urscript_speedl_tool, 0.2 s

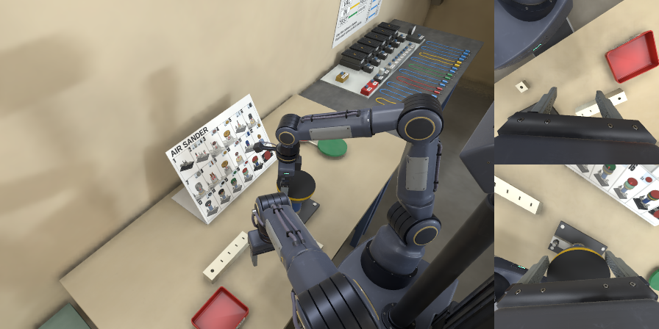R 112 795 686, 0 100 0, 9 0 100, 109. L 55 820 439, 0 100 0, -96 0 -28, 75. Base. Camera 969, -1 72 70, 100 1 0

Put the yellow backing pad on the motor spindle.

speedl(in_tool([0.013, 0.002, 0.001, 0.00, 0.00, 0.00]), a=5) # right
rq_move(0) # right
speedl(in_tool([0.000, 0.000, 0.000, 0.00, 0.00, 0.00]), a=5) # left
rq_move(81) # left
set_base([0.000, 0.000, 0.00])
